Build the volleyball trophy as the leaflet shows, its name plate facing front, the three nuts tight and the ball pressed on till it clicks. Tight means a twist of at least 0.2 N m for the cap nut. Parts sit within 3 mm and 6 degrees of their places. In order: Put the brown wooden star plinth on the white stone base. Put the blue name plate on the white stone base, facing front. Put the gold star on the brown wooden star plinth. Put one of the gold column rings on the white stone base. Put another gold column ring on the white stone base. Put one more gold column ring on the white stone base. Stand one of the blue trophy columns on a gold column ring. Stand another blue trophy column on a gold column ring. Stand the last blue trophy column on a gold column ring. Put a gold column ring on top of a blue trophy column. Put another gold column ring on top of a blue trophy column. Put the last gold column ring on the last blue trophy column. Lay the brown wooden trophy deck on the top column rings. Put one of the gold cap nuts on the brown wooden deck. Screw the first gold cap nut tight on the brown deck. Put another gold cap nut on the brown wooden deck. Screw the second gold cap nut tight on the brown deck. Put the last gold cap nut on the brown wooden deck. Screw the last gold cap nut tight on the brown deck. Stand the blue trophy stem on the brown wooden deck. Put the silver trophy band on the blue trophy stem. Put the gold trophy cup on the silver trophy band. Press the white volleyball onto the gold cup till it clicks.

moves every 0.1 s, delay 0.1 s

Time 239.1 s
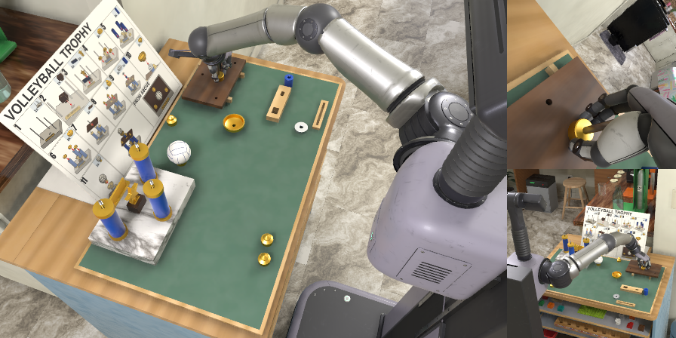C556 R476703471499600496533504594021t513522604i520556605m504555605r491534549e530626418

hold
Rr500501499
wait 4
R501499499
hold
hold
R501497499
R501495499
R501492499
R501489499
R501487499
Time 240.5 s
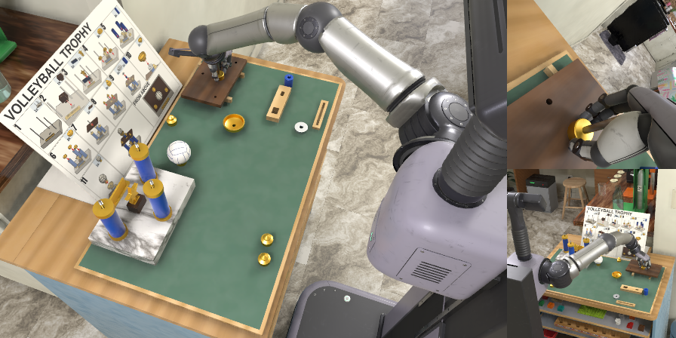C556 R476701471499600496533504594021t513522604i520556605m504555605r491536547e531625418

R500485499t502522492i498488496r500501500
R500485499t502524491i498487496m500488495
R501486499t502525490i498486495m500487494e505495503
R501489498t502528489i498484495m500486494
R501492499t502528488i498484494m500485493
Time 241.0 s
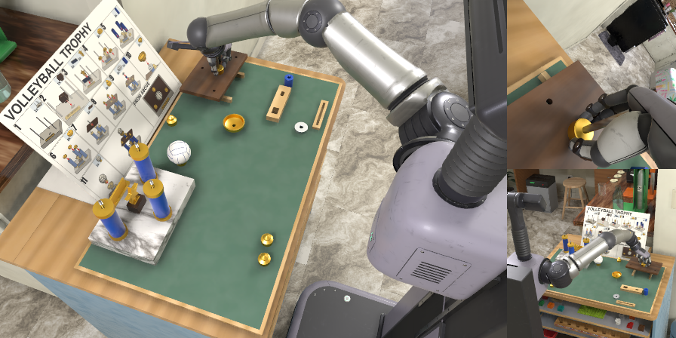C556 R476696471499600496533504594020t513523604i520556605m504555605r491537547e532622419

R501494499
hold
hold
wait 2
R501497498500499501500
R501495498501498501500
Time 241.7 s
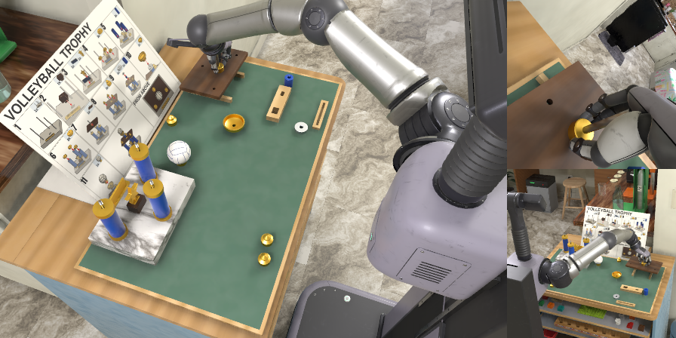C556 R476695471499600496533504594020t513523604i519556605m504555605r491537547e533621419

R501492498501496501500
R500489498502495501500
R500486498502493502500
R500483497502491503500
R501481495502489503500
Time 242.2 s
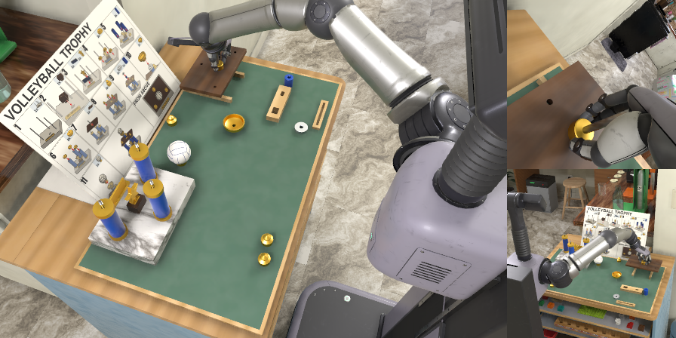C556 R476692471497600498526503596020t513523604i519556605m504555605r491537547e536616420

R501480492502487503500
R500479487501485502500
R498479483501483502500
R496481480500481501500
R495482479500480501500e518486504
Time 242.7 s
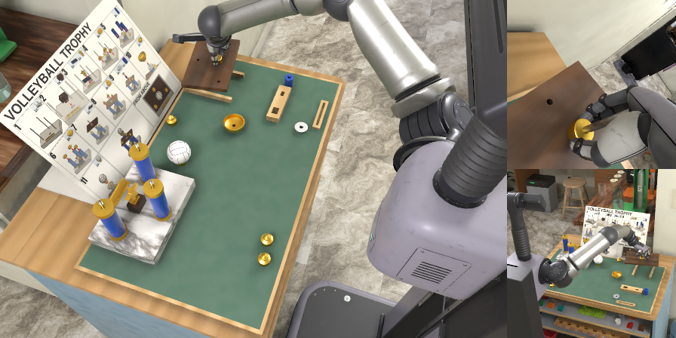C556 R475684466494600499505501600020t513523604i519556605m504555605r491537547e544607421

R495483479500480500500
R495483478500480500500
R494484477500480500500
R494483477500480500500
R494483477500480500500
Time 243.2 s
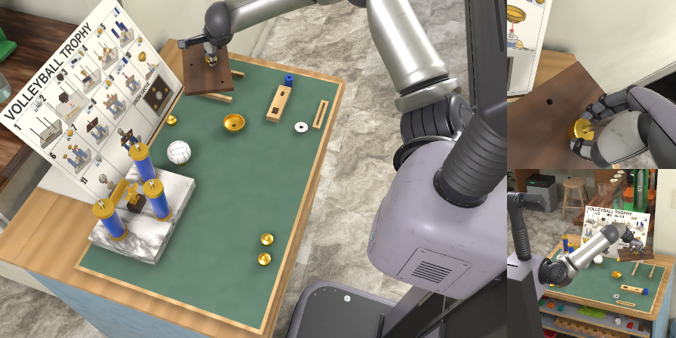C556 R472677457494600497474501597020t513523604i519556605m504555605r491537547e550602422

R494482478500480500500e515495504
R495483478500480501500
R495483478500480500500
R495483477500480500500t501528488
R494483476500480500500
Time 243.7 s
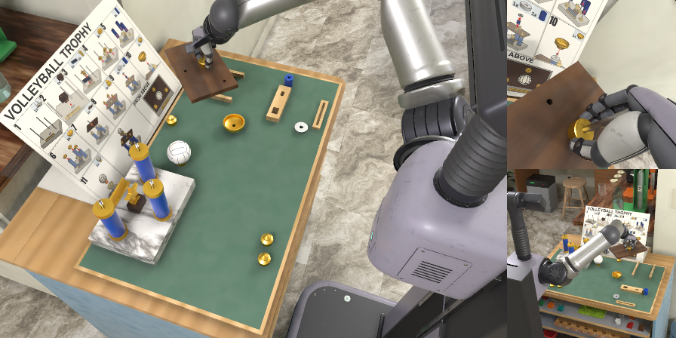C556 R470671448495600496446501584020t513523604i519556605m504555605r491537547e556600423

R494483477500480500500
R494483478499480500500
R494483479499480500500
R494483478500480501500
R494483478500480501500e506505505
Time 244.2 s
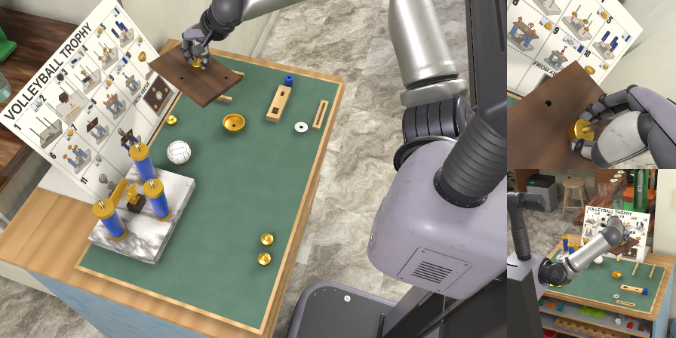C556 R467664440497600494425502567020t511523604i519556605m504555605r491537547e559600424

R494483478500480500500
R493485477500480500500
R492486477500480500500
R491489475500480500500
R491492475500480500500
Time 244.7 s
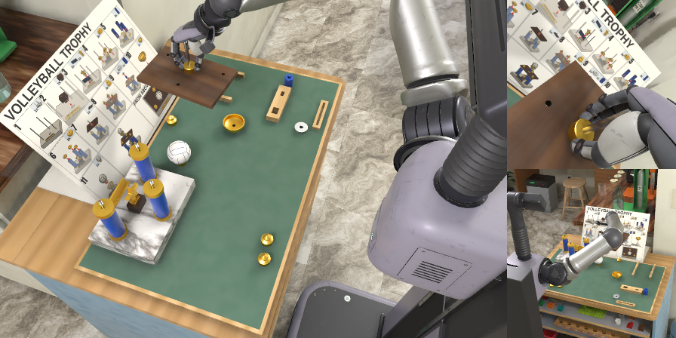C556 R464658429499600494408501538020t511523604i519556605m504555605r491537547e560602425

R490495475500480500500
R490497475499480500500
R490498475499480500500
R490499475500481500500t504528488i498484494m501485493
R490499475500481501500
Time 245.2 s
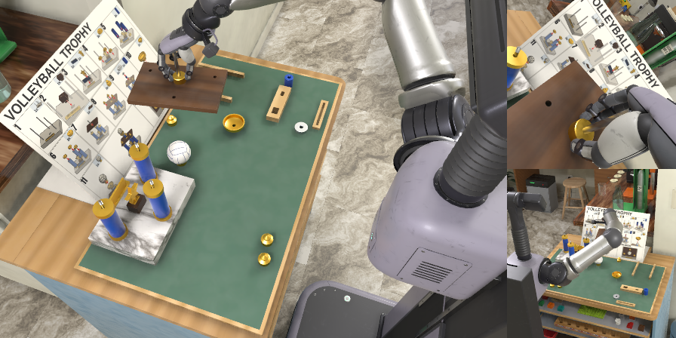C556 R459656419501600493400502509020t511523604i519556605m504555605r491537547e555604425

R490499475500480501500
R490499475500480501500
R489499475500480500500
R489499474500480500500
R489499474500480500500e480512496
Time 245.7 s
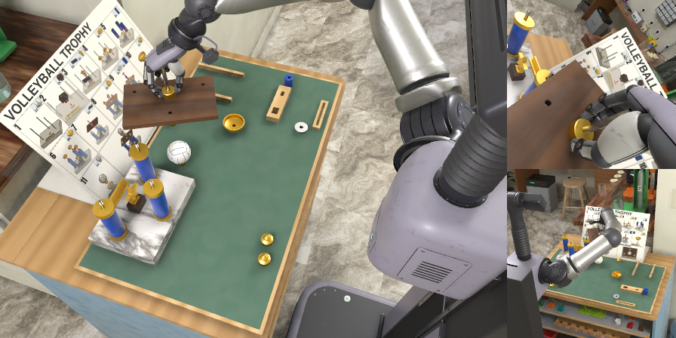C556 R454657409503600494402501479020t512523604i520556605m505555605r491537547e548607424

R490499474500480500500
R490499474499480500500
R490498474499480500500
R490498474500480500500
R490498474500480500500
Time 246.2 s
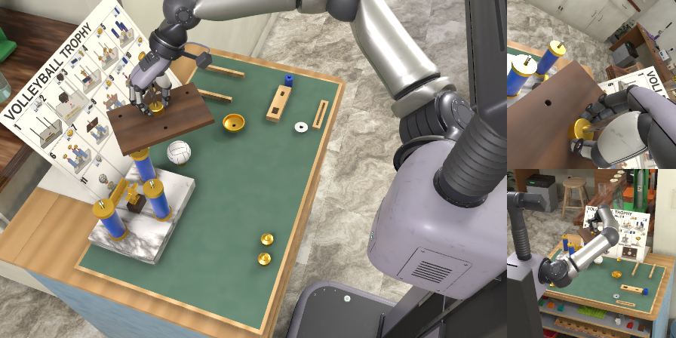C556 R450657398505600495413501450020t512523604i520556605m505555605r491537547e539612421

R490498473500480500500
R490498473500480500500
R490498474500480500500
R490498474500481501500
R489498474500481500500
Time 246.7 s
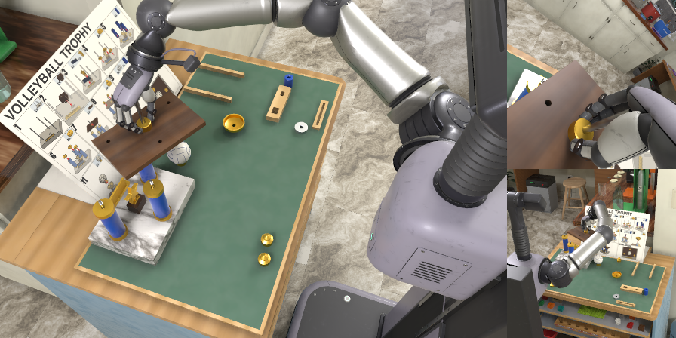C556 R445657388506600496430502428020t512523604i520556605m505555605r491537547e530615415

R490499474500481500500
R490498475500481500500
R491498477500483500500t505528488
R492499480500485500500
R494502481500487500500
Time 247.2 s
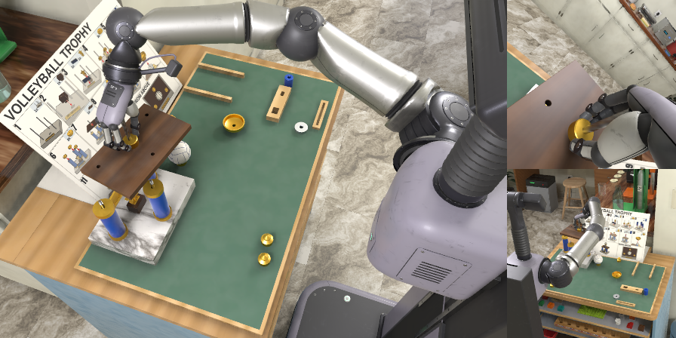C556 R440656377507600498456501410020t513523604i520556605m505555605r491537547e517619400

R495506483500488500500
R496510486500490500500
R497511488500493500500
R499510491500495500500
R500507493
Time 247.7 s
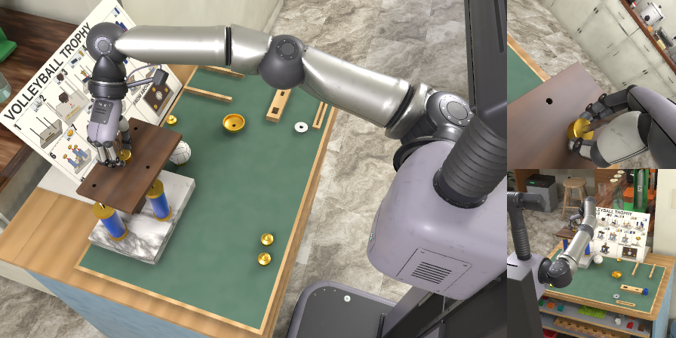C556 R437660371507600499470501405020t514523604i520556605m505555605r491537547e512624391

R500503496501498501500t502528489i498483494m500486494
hold
hold
R501498499500500500500
hold
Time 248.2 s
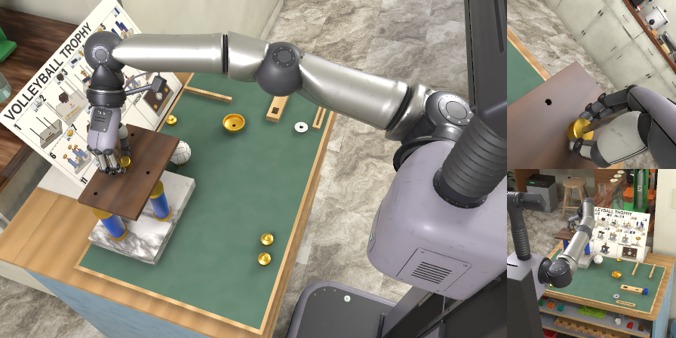C556 R437662370506600500472502404020t513523604i520556605m505555605r491537547e511624390

hold
hold
R502499499
R502500499
R502501499500501499500
R502503498499501499500
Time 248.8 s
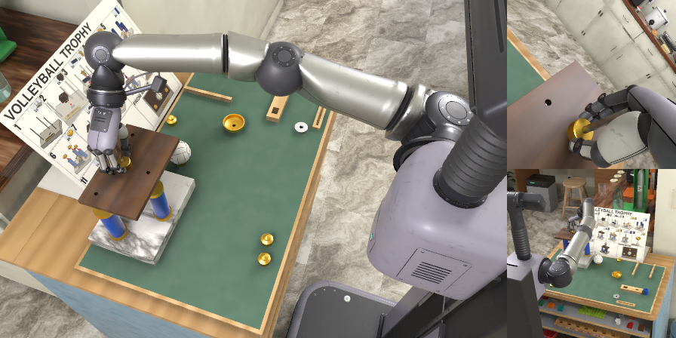C556 R437662370507600500472501404020t513523604i520555605m505555605r491537547e511624390

R502503497
R502503497
R501502498500501499500
hold
R501500499
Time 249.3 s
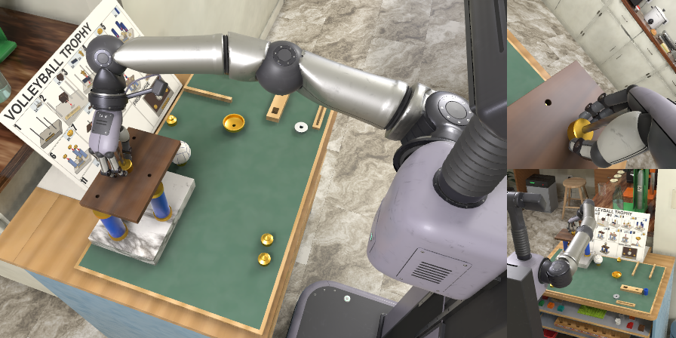C556 R438664369508600499471501404020t513523604i521555605m505555605r491537547e511625390

hold
hold
hold
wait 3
R501499498
R501500498500500501500
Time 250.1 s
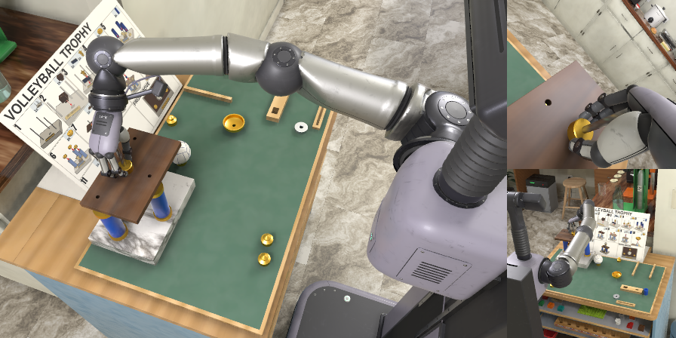C556 R438664369508600499471501404020t513523604i521555605m505555605r491537547e512625391

R501501497
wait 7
R501499499
hold
R501500499
R501501499
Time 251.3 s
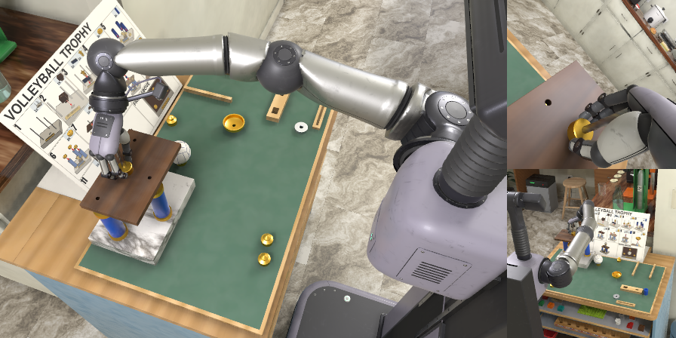C556 R437665369507600499471501404020t513523604i521555605m505555605r491537547e512625392

R501501500
R501501500
R501501500t504528488i497483493
R502501499
R502501498
